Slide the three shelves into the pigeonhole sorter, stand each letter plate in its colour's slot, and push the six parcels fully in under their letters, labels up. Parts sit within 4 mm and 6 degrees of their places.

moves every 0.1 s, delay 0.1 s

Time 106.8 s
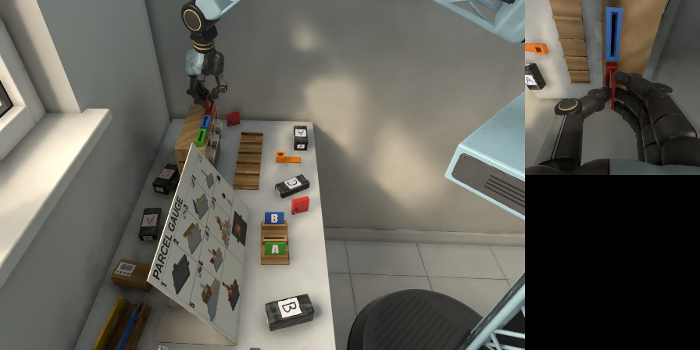C542 R462645509494598518400492505000t500487675i530510678m500510678r470510678e549520441

R500501499t500499500i500501500m500501500r500501500
hold
Rt500500499i500501500m500501500r500501500
Rt500499499
Rt500496499i500505499m500505499r500505499
Rt500490500i500510500m500509500r500510500
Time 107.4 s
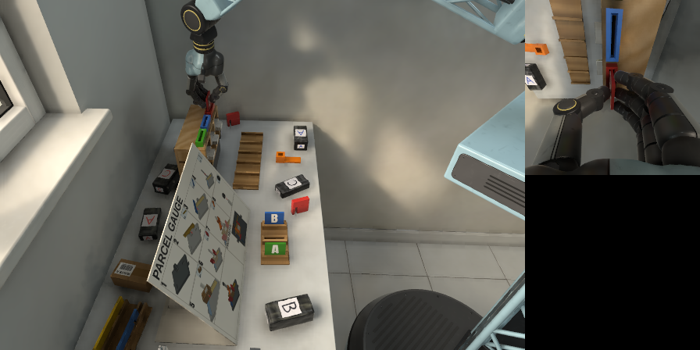C542 R462645509494598518400493505004t500485676i530511678m500512678r470512678e549520441

Rt500490500i500510500m500510500r500510500
Rt500493500
Rt500497500m500503500
hold
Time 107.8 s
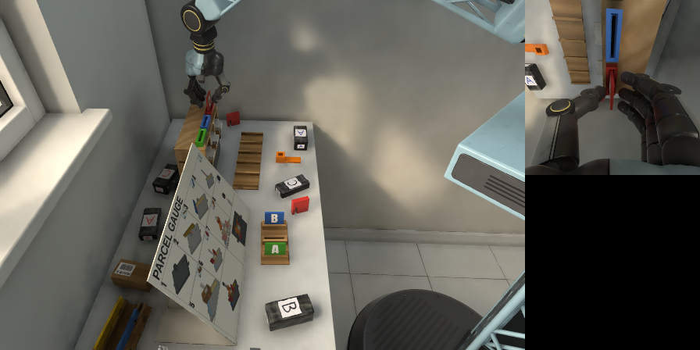C542 R462645509494598518400493505022t500476675i530521678m500521678r470522678e549520441

hold
R501494500
R501487500
R501476500
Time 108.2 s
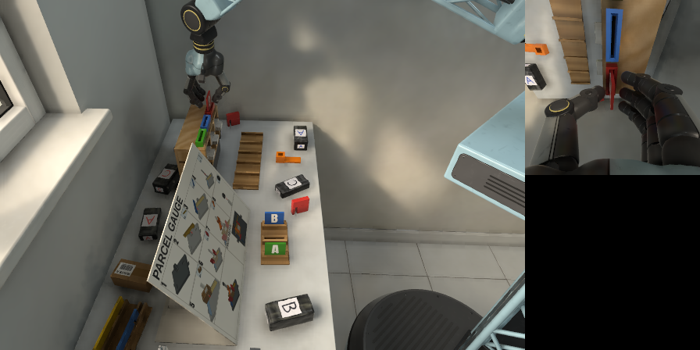C542 R462645509494598518400493505024t500475675i530522678m500522678r470523678e549519441

R503472498
R511478494500496498500
R522488489500491496500
R528496486500488495500
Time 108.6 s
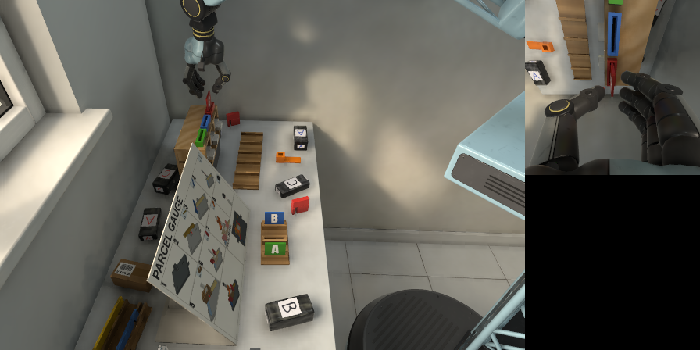C542 R463635508494598518400493503024t500475675i530522678m500522678r470523678e552512439

R529497486501487495500
R525502482500487496500e509479490
R520506477500487498500
R516509473500486499500
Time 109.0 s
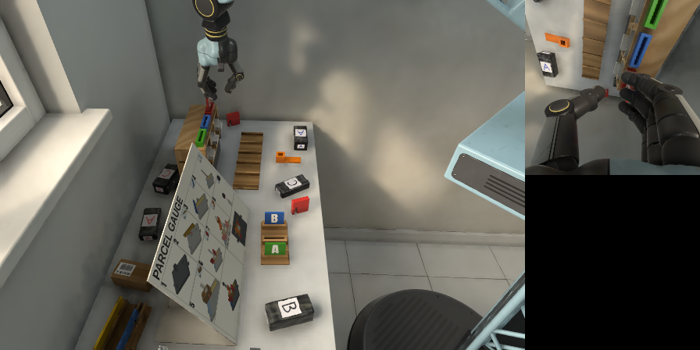C542 R474634502496598518401499485024t500475675i530522678m500522678r470523678e557502436

R515508473500486500500
R516508473500487500500
R516509474500487499500
R515510472499486499500
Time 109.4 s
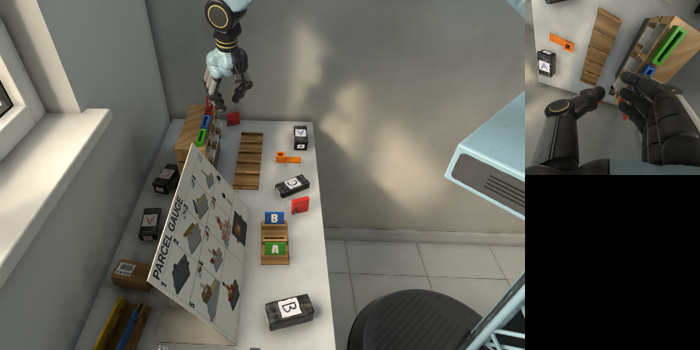C542 R481638492493598518406499467024t500475675i530522678m500522678r470523678e560495433

R514510473499486500500
R515510473499487500500
R516510472500487500500
R516511471500486500500
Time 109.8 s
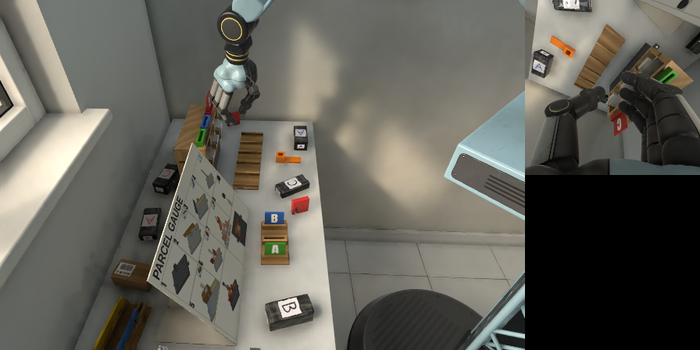C542 R487642481490598516414499449024t500475675i530522678m500522678r470523678e564490432

R516511472500486500500
R517510473500486500500
R518510472499487499500
R518510472499487499500
